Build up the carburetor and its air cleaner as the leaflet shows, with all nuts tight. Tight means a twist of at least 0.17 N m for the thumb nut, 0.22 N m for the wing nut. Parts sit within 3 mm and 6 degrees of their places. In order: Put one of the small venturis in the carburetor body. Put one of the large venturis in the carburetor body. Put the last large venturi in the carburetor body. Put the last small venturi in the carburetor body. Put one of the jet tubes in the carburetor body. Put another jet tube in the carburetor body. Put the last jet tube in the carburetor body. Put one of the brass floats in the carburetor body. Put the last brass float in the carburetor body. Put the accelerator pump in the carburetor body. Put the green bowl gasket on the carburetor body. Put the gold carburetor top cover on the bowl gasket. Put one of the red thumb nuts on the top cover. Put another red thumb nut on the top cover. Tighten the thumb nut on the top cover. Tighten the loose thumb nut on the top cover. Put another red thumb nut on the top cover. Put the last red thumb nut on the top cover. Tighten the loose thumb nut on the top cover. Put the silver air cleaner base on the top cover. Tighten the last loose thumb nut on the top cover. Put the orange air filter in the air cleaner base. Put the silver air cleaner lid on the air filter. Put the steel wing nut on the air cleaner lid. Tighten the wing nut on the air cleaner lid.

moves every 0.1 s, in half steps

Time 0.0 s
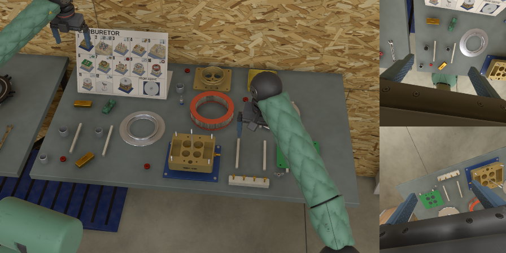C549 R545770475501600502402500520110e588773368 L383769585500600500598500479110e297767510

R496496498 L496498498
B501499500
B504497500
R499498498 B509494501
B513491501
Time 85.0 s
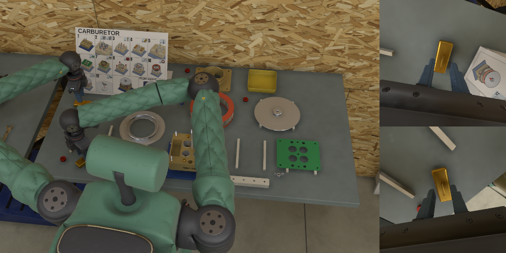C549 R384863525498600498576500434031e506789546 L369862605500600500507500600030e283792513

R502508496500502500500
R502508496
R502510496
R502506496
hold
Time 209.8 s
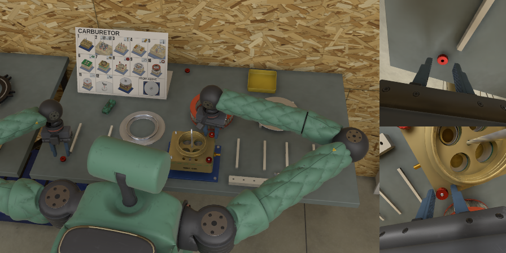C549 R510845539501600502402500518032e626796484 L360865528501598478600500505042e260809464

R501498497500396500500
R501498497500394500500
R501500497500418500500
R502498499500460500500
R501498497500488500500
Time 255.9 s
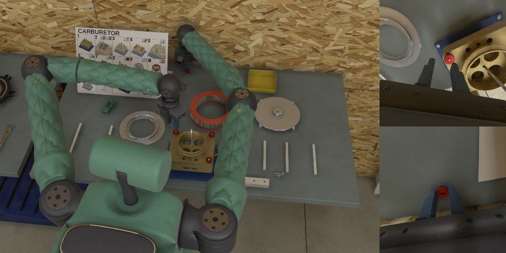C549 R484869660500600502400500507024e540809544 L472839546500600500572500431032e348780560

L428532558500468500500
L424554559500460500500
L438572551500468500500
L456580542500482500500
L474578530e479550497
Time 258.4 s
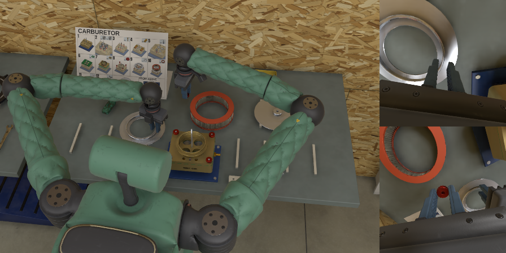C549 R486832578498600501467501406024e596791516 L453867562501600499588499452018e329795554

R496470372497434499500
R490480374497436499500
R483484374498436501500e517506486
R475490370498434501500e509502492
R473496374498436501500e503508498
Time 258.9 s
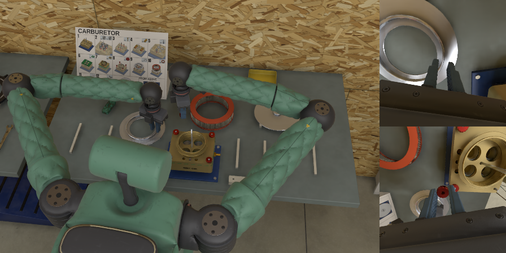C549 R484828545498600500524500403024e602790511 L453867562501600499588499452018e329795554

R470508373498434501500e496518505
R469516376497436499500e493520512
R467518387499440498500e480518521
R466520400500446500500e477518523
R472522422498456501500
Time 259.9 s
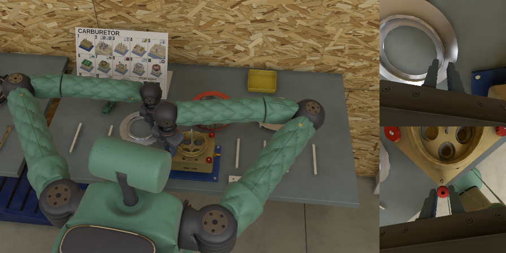C549 R474838509499600498582500443024e596796517 L453867562501600499588499452018e329795554

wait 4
L500496500
hold
hold
hold
L501498497
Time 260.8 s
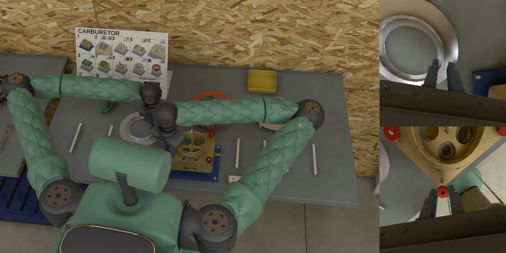C549 R474838509499600498582500443024e596796517 L453867563501600499588499452018e329795554

R503502501 L501502497500498500500
R502504503 L501506497
R503506505 L501508497
R505506504 L501506497
R504506502 L501506497503498501500
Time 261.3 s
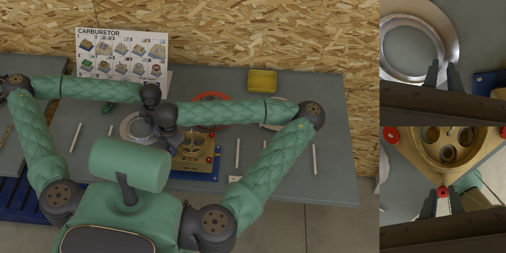C549 R474840510499600498582500442024e597797516 L453869563501600499588499453018e329797554

R503504501 L502506496
R500506500 L502506496
R500508500 L502506499
R501510497 L502506499
R501510497 L501506497500498500500
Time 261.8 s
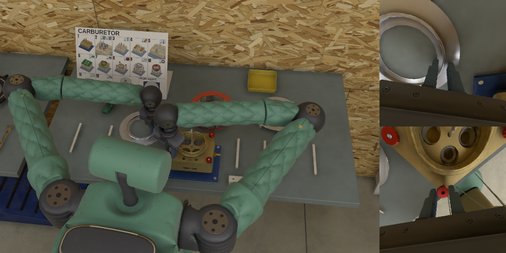C549 R474841510499600498582500442024e597799516 L453871562501600500589500454018e329798555

R501514497
R501520497
R502498499
L502498499
hold
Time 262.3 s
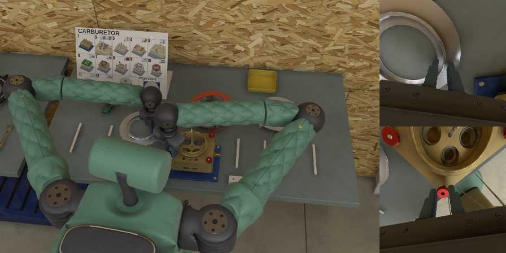C549 R474842511499600498582500442024e597799516 L453872562501600500589500455018e329798555

hold
hold
hold
L501498497500500500482
hold
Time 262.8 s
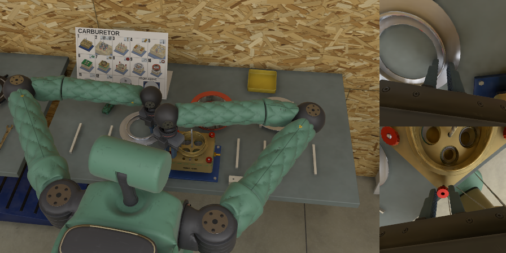C549 R474841511499600498582500443024e597799516 L453872562501600500589500455014e329798555

hold
hold
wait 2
R501490497498500504500
R499484496496500508500
R499484496492500510500
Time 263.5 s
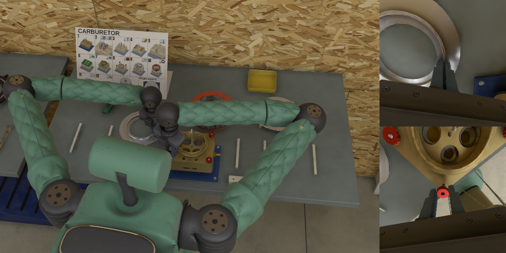C549 R474840510496600497582501443024e598799515 L453872562501600500589500455002e329798555

R498490494492500510500
R497494495492500510500
R497496495496500508500
hold
R499498496499500503500
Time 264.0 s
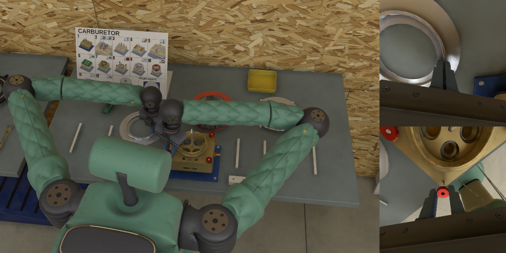C549 R474839510489599492582504442024e601803513 L453872562501600500589500455002e329798555

hold
hold
R501500497
R503502498
R506504498
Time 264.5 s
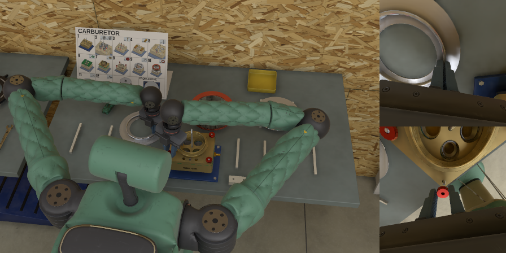C549 R474839510489599491582504442024e601803513 L453872562501600500589500455002e329798555

R509504499
R509504499499500498500
R506506498
R502508499
R501508497
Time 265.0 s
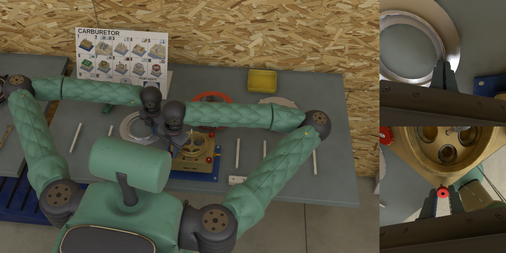C549 R475841510489599491582503442024e602805512 L453872562501600500589500455002e329798555

R501508497
R501510497
R501514497
R501514497
R501508497
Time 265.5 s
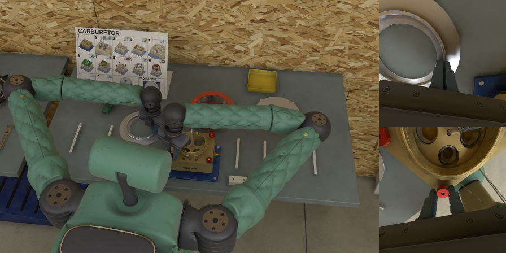C549 R475844510489599491582504442024e602807512 L453872562501600500589500455002e329798555

hold
hold
R499504496508500490500
R499506496514508481500
R499506496510546483500
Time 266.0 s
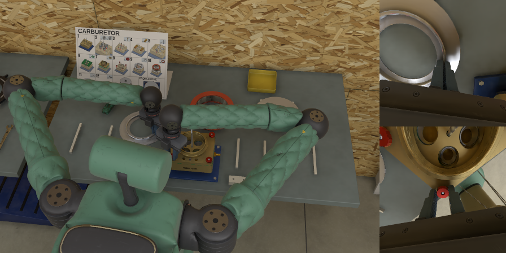C549 R475844510496600497581501441024e599803515 L453872562501600500589500455002e329798555

R499506496503588493500e495480503
R501504494499610498500
R501504494500614500500
R499504496500616500500
R499506496498614501500e506488494
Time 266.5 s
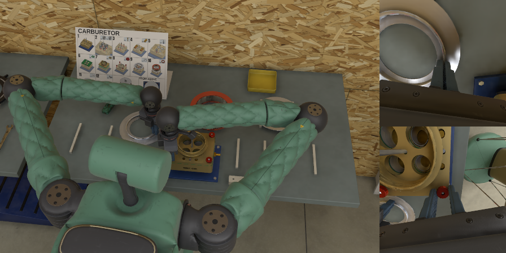C549 R474845510498600501513501401024e598797515 L453872562501600500589500455002e329798555

R499506496498618501500
R499506498498618501500
R499506498500616500500
R499506498500614500500
R499506498500614500500e504484495
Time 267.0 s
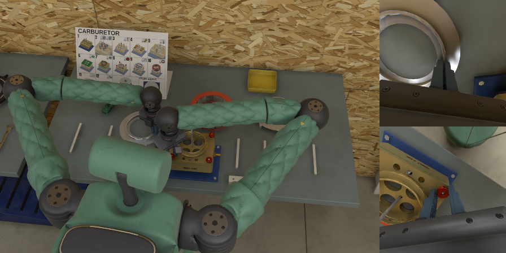C549 R472845511499600502416501446024e598792514 L453872562501600500589500455002e329798555

R501506497500618500500
R501506497500618500500
R501506497500618500500
R502506499500616500500
R502506499500618500500e506486494
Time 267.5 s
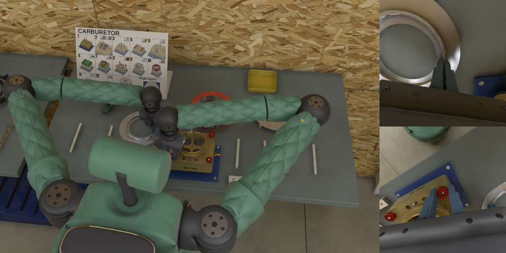C549 R472845513501600502411501545024e598785513 L453872562501600500589500455002e329798555

R502504499500618500500
R502504499500608500514
R503504498500572500508
R503504498500528500500
hold
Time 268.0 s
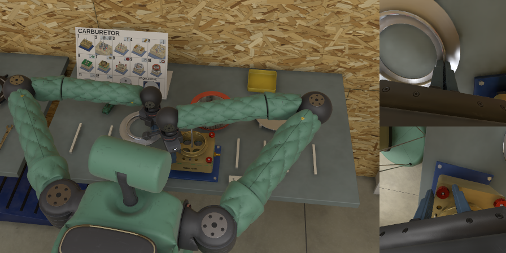C549 R474846514502600500464501593032e598782512 L453872562501600500589500455002e329798555

hold
hold
R501498497500492500500
R501498497500454500500e503512501
R501498497500412500500
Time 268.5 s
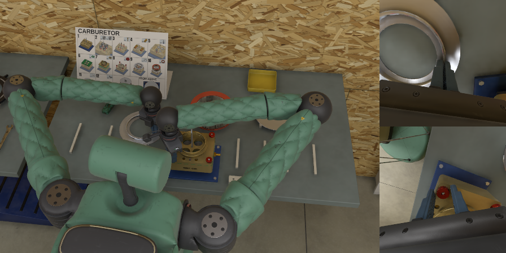C549 R473846514502600501445501583032e598782512 L453872562501600500589500455002e329798555

R501498497501388502500
R501498497501384502500
R502498499500386500500e502528503
R501498497500384500500
R501498497500386500500
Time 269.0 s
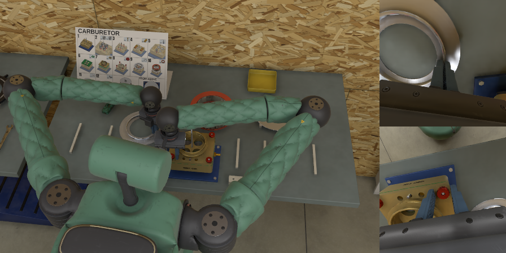C549 R472845512500600502400500495032e599788513 L453872562501600500589500455002e329798555

R501498497500384500500
R500498500500384500500e504524502
R499498498502382499500
R499498498500382500500
R499498496500382500500
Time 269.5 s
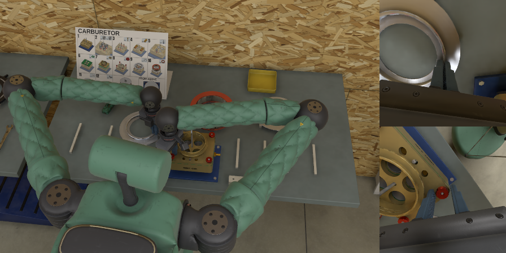C549 R472845510498600501455500411032e598794515 L453872562501600500589500455002e329798555

R501496497501384502500
R501498497501384502500e502526499
R501498497500384500500
R501498497500384500500
R501498497500386500500
